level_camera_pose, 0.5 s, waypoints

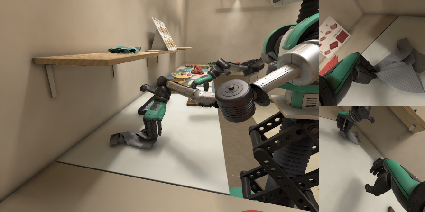R 212 278 946, -18 98 -2, -98 -18 -12, 40, tips 15 19 124, 21 74 125, 4 74 125, -12 75 122, -27 77 109. L -36 352 656, -1 100 -1, 44 2 90, 0, tips 14 -37 125, 19 -50 125, 3 -48 126, -12 -47 121, -28 -49 110. Base. Camera 406, 0 33 94, 100 0 0
R553569487482598498402482488040t500500500i500500500m500500500r500500500l500500500 L491588414499600499544502590000t500500500i500500500m500500500r500500500l500500500 B500500500

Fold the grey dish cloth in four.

R553569487482598498402482489040t500499501l499500501 L500574417496600496564506577000t503478491i500513495m501507496r500499500
